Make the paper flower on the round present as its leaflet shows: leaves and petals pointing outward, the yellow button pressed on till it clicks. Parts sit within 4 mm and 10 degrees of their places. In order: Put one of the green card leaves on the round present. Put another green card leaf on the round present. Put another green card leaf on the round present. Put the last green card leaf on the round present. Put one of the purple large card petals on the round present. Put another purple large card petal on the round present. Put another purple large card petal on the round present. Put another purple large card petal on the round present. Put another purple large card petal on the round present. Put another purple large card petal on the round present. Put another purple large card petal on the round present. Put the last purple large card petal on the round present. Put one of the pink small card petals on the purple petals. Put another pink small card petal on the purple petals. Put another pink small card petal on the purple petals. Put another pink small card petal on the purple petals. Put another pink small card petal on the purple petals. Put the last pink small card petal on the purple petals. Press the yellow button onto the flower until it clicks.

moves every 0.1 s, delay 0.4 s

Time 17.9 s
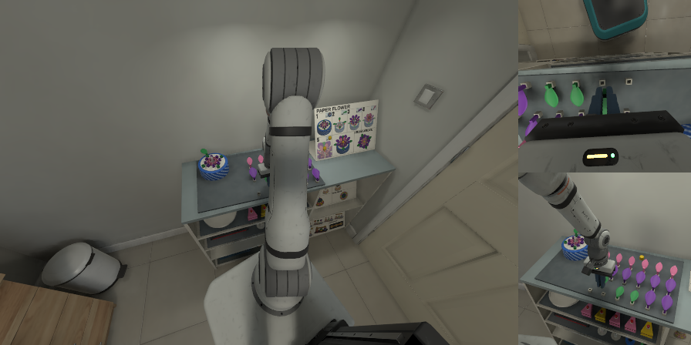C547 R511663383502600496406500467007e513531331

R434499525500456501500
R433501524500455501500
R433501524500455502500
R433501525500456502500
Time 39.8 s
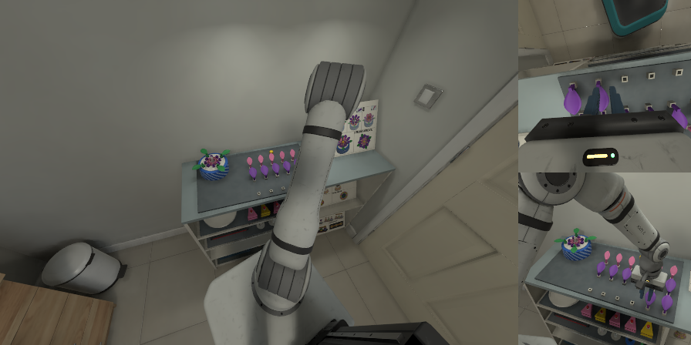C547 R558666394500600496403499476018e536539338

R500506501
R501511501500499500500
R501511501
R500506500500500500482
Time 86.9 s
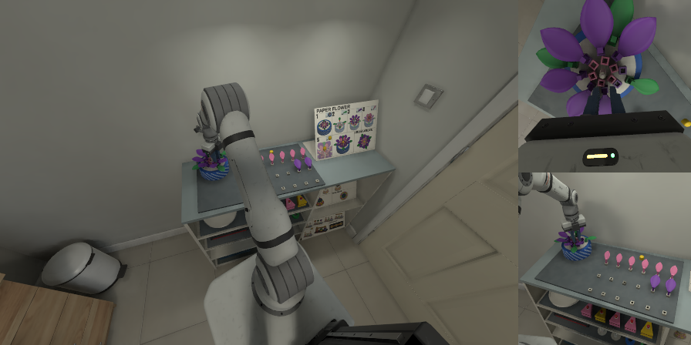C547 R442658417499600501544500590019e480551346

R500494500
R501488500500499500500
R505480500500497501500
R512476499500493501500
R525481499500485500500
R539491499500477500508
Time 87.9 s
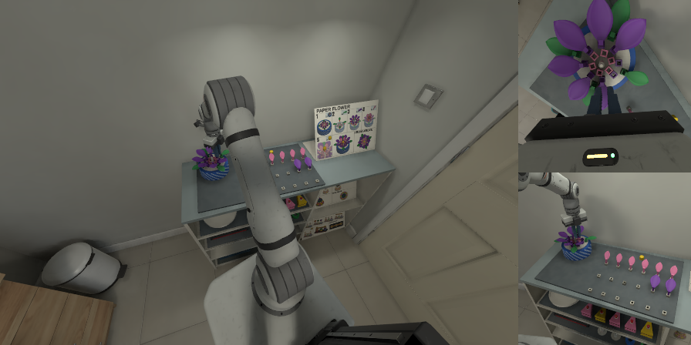C547 R447648417499600501534500594010e484546343

R565500498500462500500
R565500498500461500500
R565500499499461500500
R565500499499462500500
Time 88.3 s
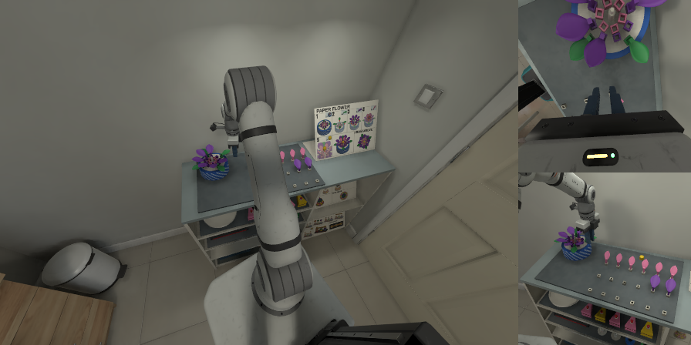C547 R471648417497600500487500599018e496540342

R564500498499462500500
R564502498500461500500
R565510499500461500500
R565519499499462500500
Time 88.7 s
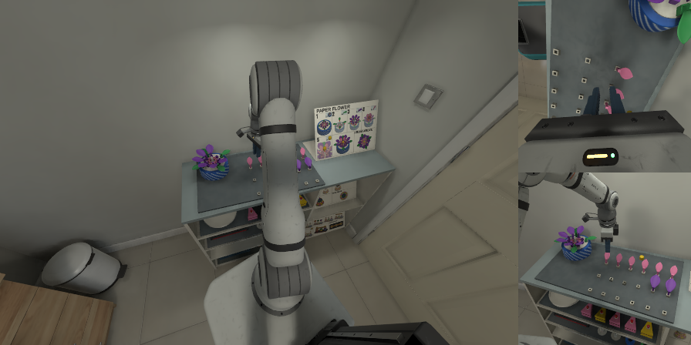C547 R498648417497600498436499577018e508538341

R563530498499463499500
R558537498500465499500
R547537499500472500500
R534532500500479500500
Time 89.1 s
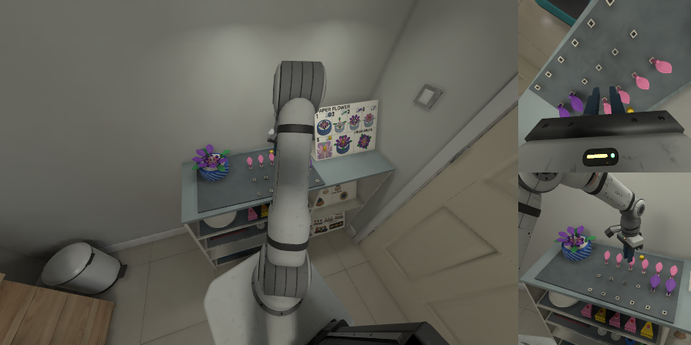C547 R526650416498600497405499532018e520539342

R518522500500488499500
R507512500500495499500
R502504500
hold
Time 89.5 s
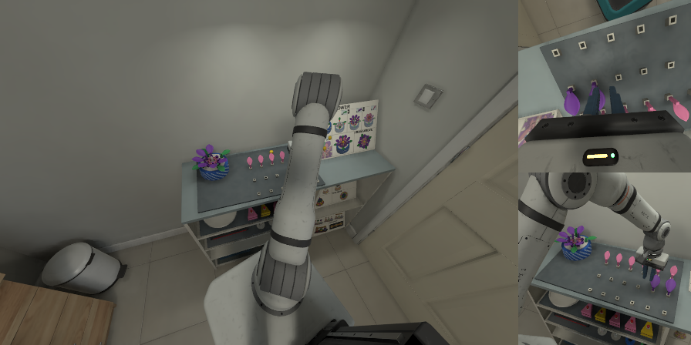C547 R549663416500600495401499485018e532546348

R500500500
hold
hold
hold
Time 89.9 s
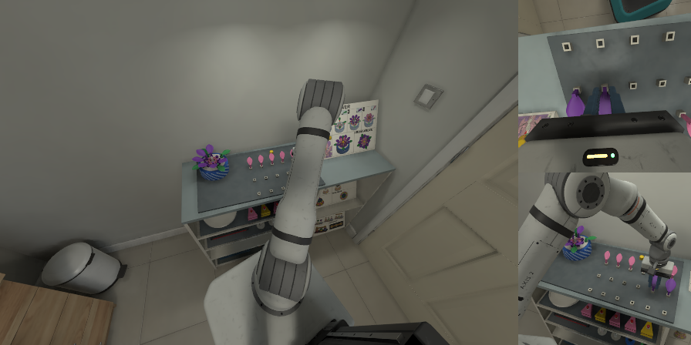C547 R555670416501600495404500474018e535550351

R500505501
R499510502
R499510502
R500505501501500500482
R500502499
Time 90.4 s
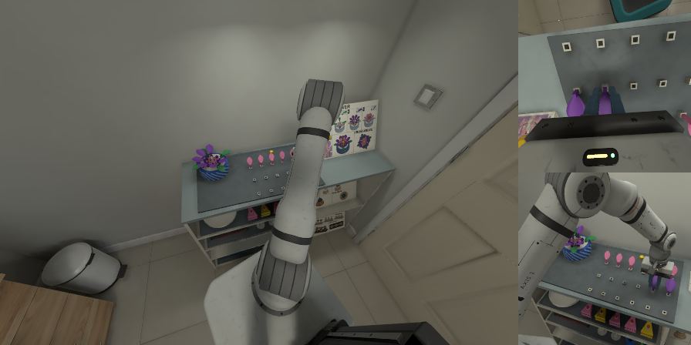C547 R554670416501600495403500474018e535550351

R500500499500500500500
R500500500
hold
hold
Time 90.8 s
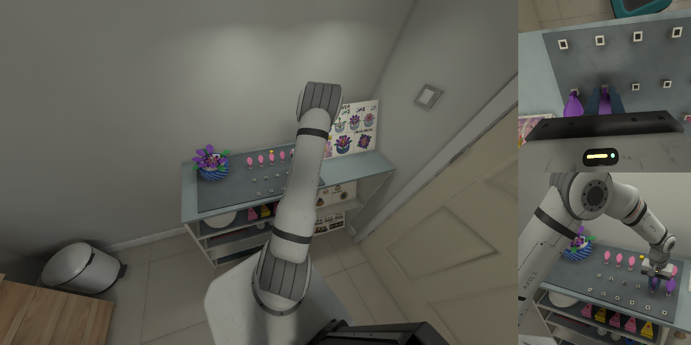C547 R554673417501600495403500474018e535552353

R500499500
R500496500
R499489501
R497475501
R493462501500502500500
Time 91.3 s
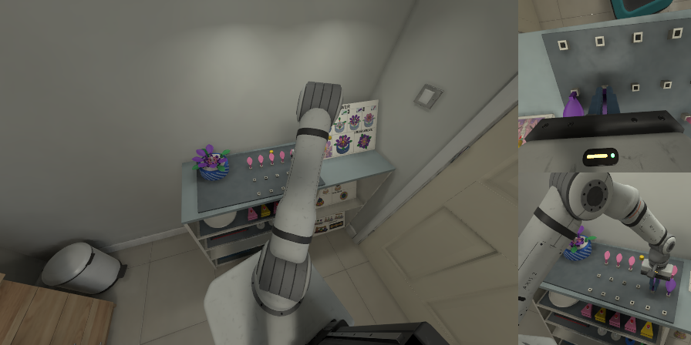C547 R554673416501600495403500474007e535552353

R481455501500508500500
R467456503500513500500
R452466504500518500500
R441478504500523500500
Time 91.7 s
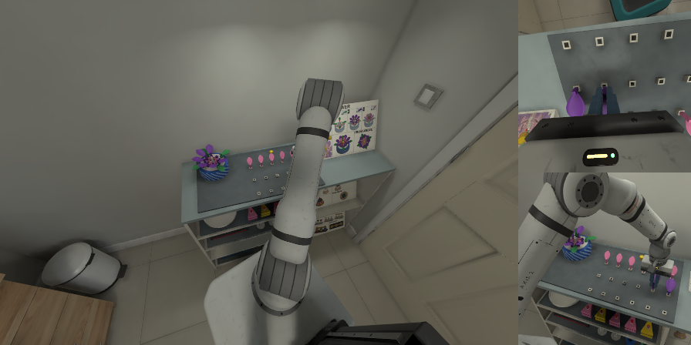C547 R553666417501600496403500474007e534550351

R436490504500525500500
R435496505500525500500
R434500505501526501500
R434500505501526501500
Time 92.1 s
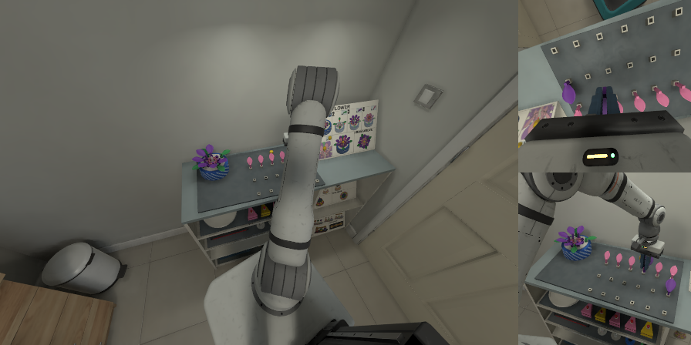C547 R538650418501600496400500495007e526541344

R434500504501526500500
R434500505500526500500
R434500505500526500500
R434500505501526500500
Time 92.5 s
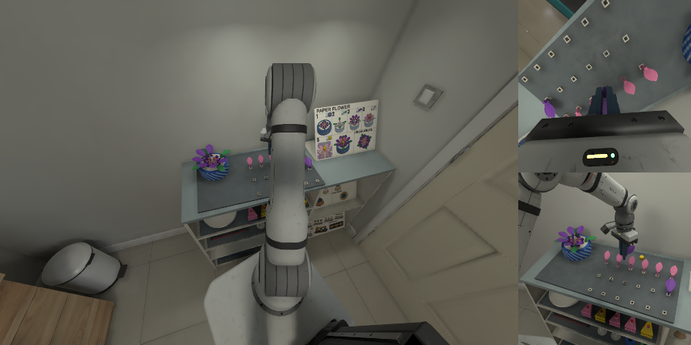C547 R510649419499600497405500532007e514540343

R434500505501526500500
R435500505501525500500
R437501505501525500500
R440501504501524500500
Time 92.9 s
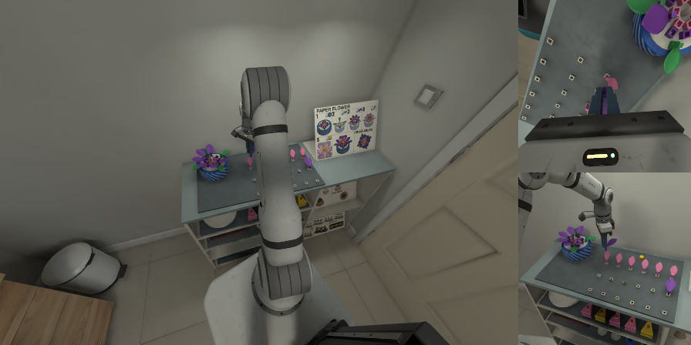C547 R483649421499600497423501564007e502542344

R451504503500519501500
R465508503500513501500
R481509502501508501500
R492509501501504500500
